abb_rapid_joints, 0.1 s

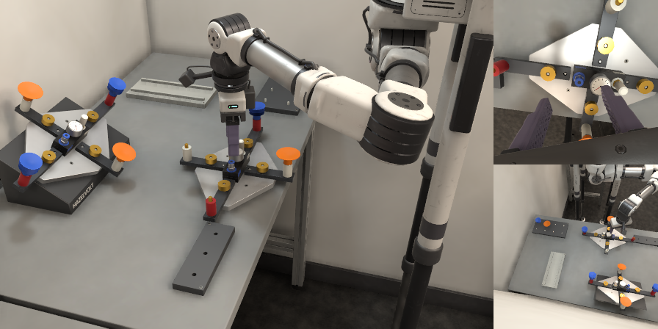R joints -99 93 79 133 -99 -96 123, 532 185 974, 0 0 -100, 38 -93 0, 62. Torso joints 649. Base. Camera 214 1105 1573, 25 -79 -56, -96 -29 -1
MoveAbsJ [-98.8,92.8,79.1,133.0,-99.4,-96.2,123.0], vmax, fine, tool0;
g_MoveTo 62.5;
Set_torso [648.6];
Set_base [0.0,0.0,0.0];

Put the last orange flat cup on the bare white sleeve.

MoveAbsJ [-92.8,93.6,79.3,137.8,-100.6,-94.5,112.2], vmax, fine, tool0;
Set_torso [652.4];
Set_base [-0.2,0.1,0.0];
